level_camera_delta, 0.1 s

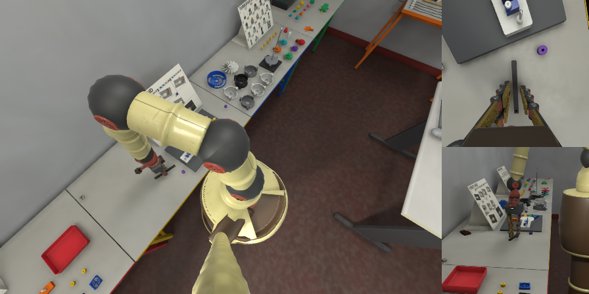R -328 950 268, 1 100 0, 59 0 -80, 23. Camera 973, 0 91 41, 100 0 0

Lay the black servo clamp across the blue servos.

R500500500500500500477
